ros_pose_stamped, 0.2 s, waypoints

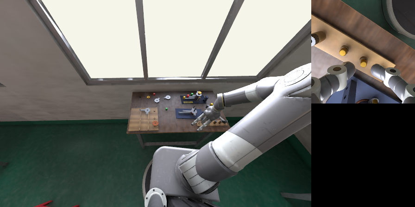R 449 -215 816, 0 0 -100, -59 81 0, 24, tips 0 -25 176, 30 125 157, 0 23 178, -30 125 157. Base. Camera 13 164 1595, 59 6 -81, 10 -100 0
pose: {position: {x: 0.4485, y: -0.2149, z: 0.8156}, orientation: {x: -0.310, y: 0.951, z: 0.001, w: 0.001}}
gripper: {position: 0.0239}
thumb: {thumb_x: 0.0000, thumb_y: -0.0247, thumb_z: 0.1760}
index: {index_x: 0.0303, index_y: 0.1247, index_z: 0.1569}
middle: {middle_x: 0.0000, middle_y: 0.0225, middle_z: 0.1779}
ring: {ring_x: -0.0303, ring_y: 0.1248, ring_z: 0.1567}
base: {forward: 0.0000, left: 0.0000, turn_left: 0.000}

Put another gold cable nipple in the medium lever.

pose: {position: {x: 0.4483, y: -0.2137, z: 0.8082}, orientation: {x: -0.310, y: 0.951, z: 0.001, w: 0.001}}
gripper: {position: 0.0238}
thumb: {thumb_x: 0.0000, thumb_y: -0.0246, thumb_z: 0.1760}
index: {index_x: 0.0303, index_y: 0.1246, index_z: 0.1570}
middle: {middle_x: 0.0000, middle_y: 0.0228, middle_z: 0.1779}
base: {forward: 0.0002, left: 0.0000, turn_left: 0.000}
